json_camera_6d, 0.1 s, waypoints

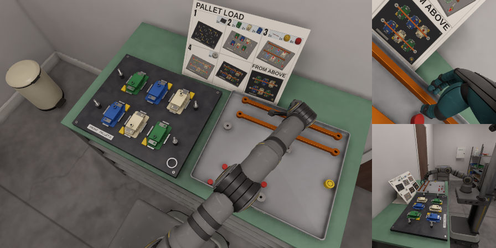R 388 -30 915, 6 44 90, 50 -79 36, 30, tips 13 22 105, 21 61 106, 6 67 108. Base. Camera 869, -7 -44 -90
{"arm": {"position": [0.388, -0.030, 0.915], "rotation": [-0.862, -0.431, 0.269, 0.504, -0.787, 0.355], "gripper": 0.030, "thumb": [0.013, 0.022, 0.105], "index": [0.021, 0.061, 0.106], "middle": [0.006, 0.067, 0.108]}, "base": [0.000, 0.000, 0.000]}

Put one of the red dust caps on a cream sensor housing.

{"arm": {"position": [0.382, -0.032, 0.908], "rotation": [-0.857, -0.440, 0.270, 0.513, -0.780, 0.358], "gripper": 0.026, "thumb": [0.013, 0.023, 0.105], "index": [0.020, 0.058, 0.105], "middle": [0.006, 0.061, 0.106]}, "base": [0.000, -0.001, 0.000]}
